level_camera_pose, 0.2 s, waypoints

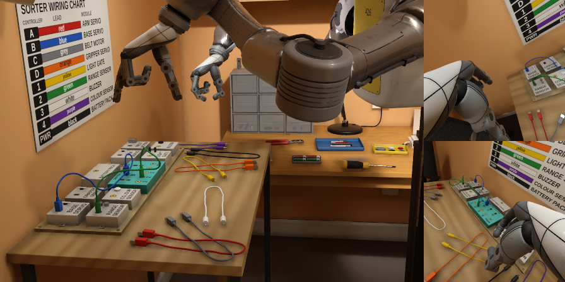R -20 343 1611, 13 94 -31, -93 0 -38, 10, tips 17 32 122, 18 70 123, 6 47 80, -11 44 71. L -139 207 1043, 0 100 0, 100 0 4, 74, tips 9 10 133, 17 -112 134, 7 -47 81, -11 -43 72. Base. Camera 545, -1 28 96, 100 4 0
R495586653513594469407500462010t500500500i500500500m500500500r500500500 L465552511500600500600500504074t500500500i500500500m500500500r500500500 B500500500

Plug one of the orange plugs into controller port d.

Rt500501499i500499499m500501500 L465552511500600500600500504073i500500501 B507442465
